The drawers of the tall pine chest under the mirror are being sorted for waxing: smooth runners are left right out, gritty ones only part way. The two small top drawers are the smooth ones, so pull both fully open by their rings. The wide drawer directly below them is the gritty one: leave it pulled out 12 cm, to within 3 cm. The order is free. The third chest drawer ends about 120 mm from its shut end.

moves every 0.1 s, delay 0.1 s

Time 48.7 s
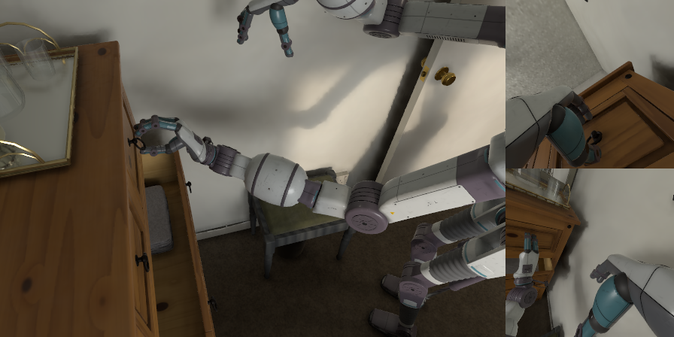C550 R510632470500600500413500550119t521486652i530630654m506630655e605639522 L427677425404495473495600498058t521481653i530403654m506403654e583710391

Lt500496500i500504500m500504500
Lt500496500i500504500m500504500
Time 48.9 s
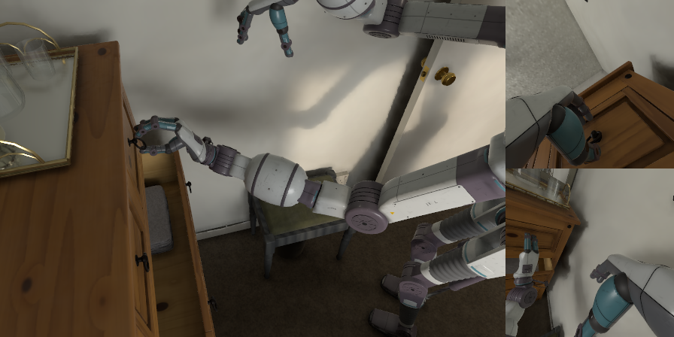C550 R510632470500600500413500550119t521486652i530630654m506630655e605639522 L427677425404495473495600498050t522478653i530407654m506407654e583710391

Li500504500m500504500
Lt500497500i500504500m500504500
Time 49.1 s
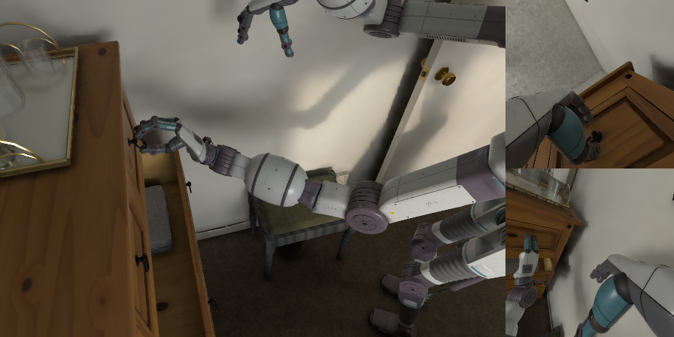C550 R510631470500600500413500550119t521486652i530630654m506630655e605639522 L427677425404495473495600499047t522476653i530409654m506409654e583710391

Lt500497500i500504500m500504500
Lt500496500i500504500m500504500
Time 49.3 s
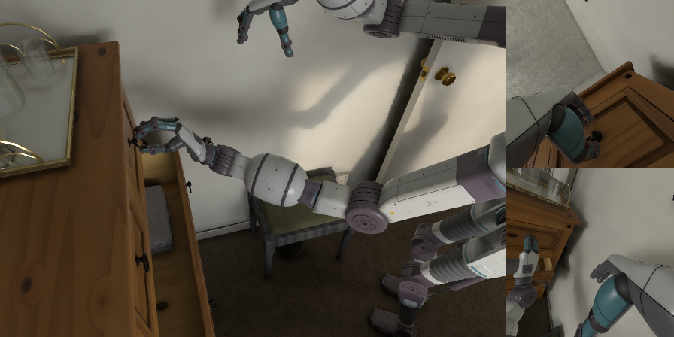C550 R510631470500600500413500550119t521486652i530630654m506630655e605639522 L427677425404495473495600499042t522474653i530412654m506411654e583710391

Lt500496500i500504500m500504500
Lt500496500i500504500m500504500
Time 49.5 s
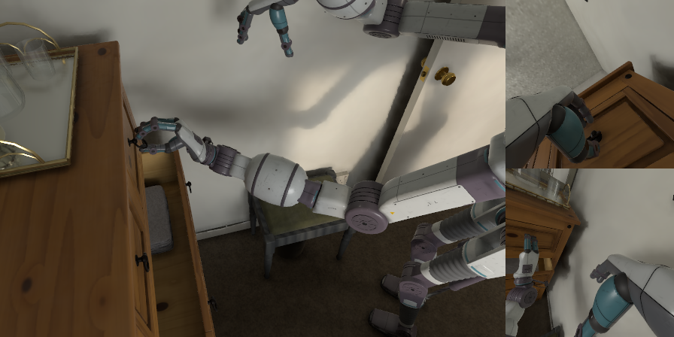C550 R510631470500600500413500550119t521486652i530630654m506630655e605639522 L427677425404495473495600498038t522472653i530414654m506414654e583710391

Lt500496500i500504500m500504500
Lt499496500i500504500m500504500
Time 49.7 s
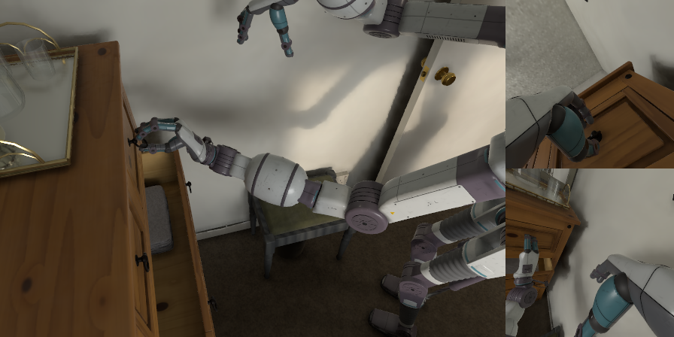C550 R510631470500600500413500550119t521486652i530630654m506630655e605639522 L427677425404495473495600499033t522470653i529416654m506416654e583710392

Lt499496500i500504500m500504500
Lt500496500i500504500m500504500
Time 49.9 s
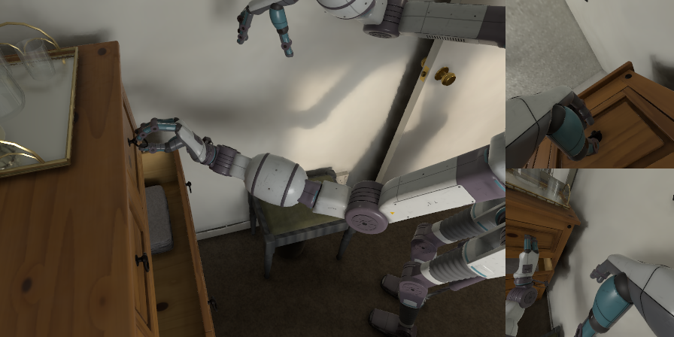C550 R510631470500600500413500550119t521486652i530630654m506630655e605639522 L427677425404495473495600499028t522468653i529419654m506419654e583710392

Lt500496500i500504500m500504500
Lt500496500i500504500m500504500
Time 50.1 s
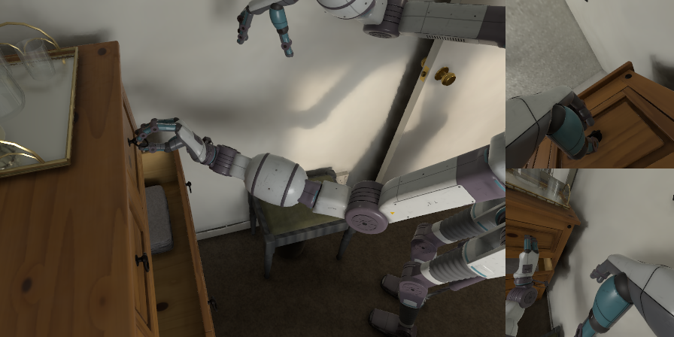C550 R510631470500600500413500550119t521486652i530630654m506630655e605639522 L427677425404495473495600499024t521465653i529421654m506421654e583710392

Lt500496500i500504500m500504500
Lt500496500i500504500m500504500
